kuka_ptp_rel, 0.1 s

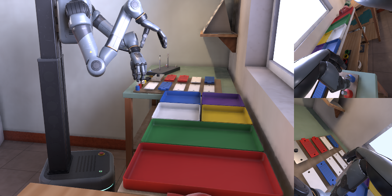R joints 11 18 -3 143 14 -115 20, 453 -247 1042, 0 0 -100, 100 0 0, 96, tips 17 -13 122, 29 106 124, 6 107 125, -18 107 121. L joints 52 4 -76 97 31 -65 33, 368 -270 876, 0 1 -100, -38 93 1, 31, tips 17 -23 124, 26 -71 124, 6 -71 124, -13 -40 67. Torso joints 667. Base. Camera 229 -1756 1198, 12 95 -28, 99 -13 0

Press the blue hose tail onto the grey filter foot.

; hold
